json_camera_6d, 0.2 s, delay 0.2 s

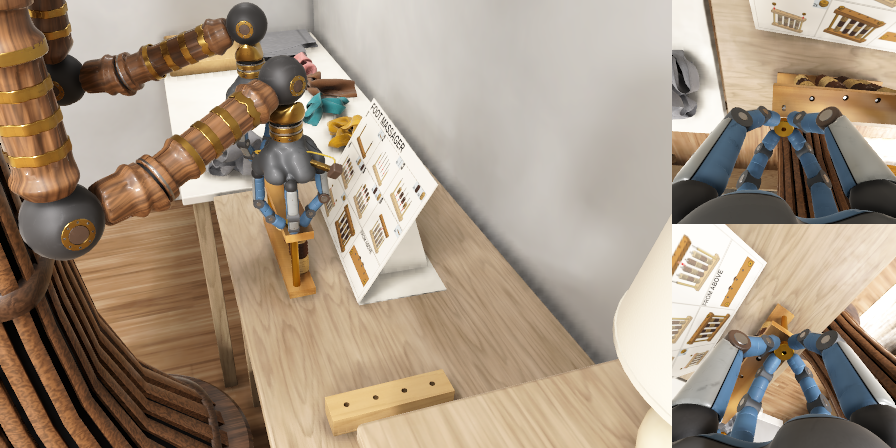R -85 -9 1179, 2 83 56, -99 9 -10, 23, tips 0 -21 179, 22 0 178, 0 21 179, -21 0 179. L -172 -165 1368, 2 83 56, 91 21 -35, 23, tips 0 20 179, 21 0 178, 0 -22 179, -22 0 179. Base. Camera 836, -2 -83 -56
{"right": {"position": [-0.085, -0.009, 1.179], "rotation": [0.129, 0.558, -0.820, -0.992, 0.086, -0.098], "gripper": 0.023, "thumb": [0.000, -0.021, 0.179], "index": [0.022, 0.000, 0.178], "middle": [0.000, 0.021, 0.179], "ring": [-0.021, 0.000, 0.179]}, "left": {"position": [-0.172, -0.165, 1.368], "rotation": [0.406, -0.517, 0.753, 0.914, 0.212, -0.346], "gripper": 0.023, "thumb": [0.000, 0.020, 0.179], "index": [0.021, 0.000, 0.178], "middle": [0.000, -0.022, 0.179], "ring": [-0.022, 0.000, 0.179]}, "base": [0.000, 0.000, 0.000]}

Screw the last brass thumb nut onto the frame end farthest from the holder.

{"right": {"position": [-0.085, -0.008, 1.179], "rotation": [0.129, 0.557, -0.820, -0.992, 0.086, -0.097], "gripper": 0.008, "thumb": [0.000, -0.007, 0.171], "index": [0.003, -0.002, 0.168], "middle": [0.000, 0.002, 0.168], "ring": [0.001, -0.001, 0.166]}, "left": {"position": [-0.165, -0.164, 1.371], "rotation": [0.407, -0.517, 0.753, 0.913, 0.213, -0.347], "gripper": 0.008, "thumb": [0.000, 0.007, 0.172], "index": [0.002, 0.000, 0.168], "middle": [0.000, -0.001, 0.167], "ring": [0.000, 0.000, 0.167]}, "base": [0.000, 0.000, 0.000]}
